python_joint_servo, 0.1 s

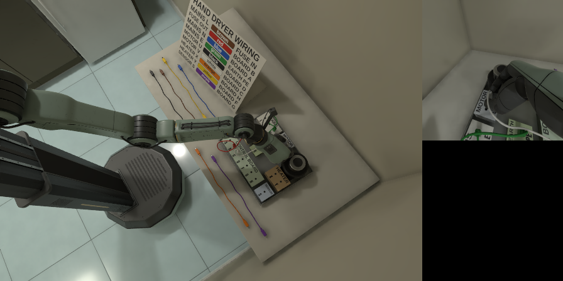R joints 31 35 61 -18 -56 78, 733 -420 951, 53 7 -84, -3 -99 -10, 12, tips 21 34 149, 21 77 150, 8 53 87, -13 48 80. Torso joints 750. Base. Camera 399 -549 2045, 9 27 -96, 84 -54 -8
arm.servo_j([0.541, 0.603, 1.064, -0.315, -0.982, 1.357])
arm.gripper.move(0.012)
arm.move_thumb(0.021, 0.034, 0.149)
arm.move_index(0.021, 0.077, 0.150)
arm.move_middle(0.008, 0.053, 0.087)
arm.move_ring(-0.013, 0.048, 0.080)
torso.move(0.750)
base.move(0.000, 0.000, 0.000)

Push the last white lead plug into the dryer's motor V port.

arm.servo_j([0.546, 0.590, 1.111, -0.305, -1.013, 1.339])
arm.gripper.move(0.013)
arm.move_thumb(0.021, 0.033, 0.149)
arm.move_index(0.020, 0.077, 0.150)
arm.move_middle(0.008, 0.053, 0.089)
arm.move_ring(-0.014, 0.048, 0.079)
